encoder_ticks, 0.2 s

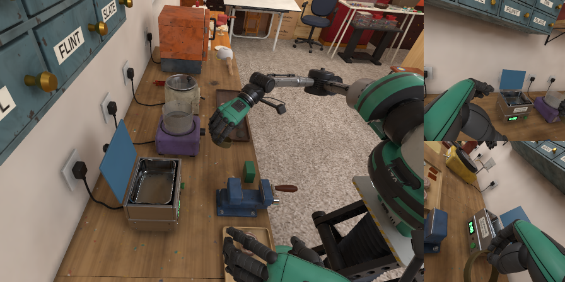R joints 40 69 -32 117 83 -46 -24, 513 -203 185, 41 11 -91, 51 79 33, 0, tips 15 40 124, 21 56 125, 3 54 125, -12 50 122, -28 53 110. L joints 21 49 9 126 78 -65 49, 467 186 309, 17 -79 -59, -98 -5 -21, 96, tips 15 12 123, 21 -106 124, 4 -106 125, -13 -107 122, -28 -104 102. Torso joints 320. Camera 588 376 686, -6 -75 -66, -100 1 8
2507,2829,1682,3374,2992,1529,1771,0,15,40,124,21,56,125,3,54,125,-12,50,122,-28,53,110,2282,2604,2145,3482,2932,1311,2601,96,15,12,123,21,-106,124,4,-106,125,-13,-107,122,-28,-104,102,320

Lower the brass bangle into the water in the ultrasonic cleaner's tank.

2652,2666,1629,3252,2968,1392,1672,0,15,54,119,21,47,121,4,47,122,-12,50,122,-28,53,110,2280,2604,2147,3482,2933,1311,2599,96,15,12,123,21,-106,124,4,-106,125,-13,-107,122,-28,-104,102,320
